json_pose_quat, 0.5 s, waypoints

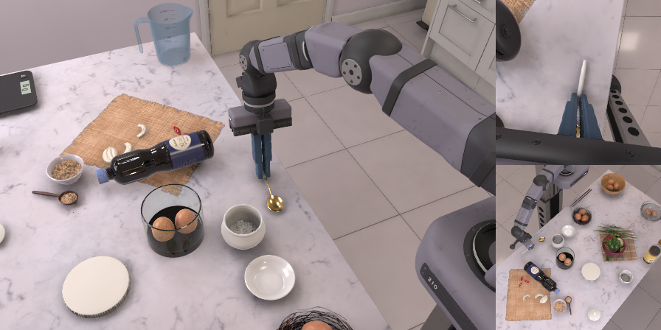R 200 -486 16, 3 24 -97, -99 13 0, 6. Camera 520 163 809, -27 -63 -73, -92 40 0
{"arm": {"position": [0.200, -0.486, 0.016], "rotation": [0.091, -0.654, 0.747, 0.079], "gripper": 0.006}}

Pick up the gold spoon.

{"arm": {"position": [0.204, -0.474, 0.077], "rotation": [0.040, -0.613, 0.789, 0.031], "gripper": 0.000}}
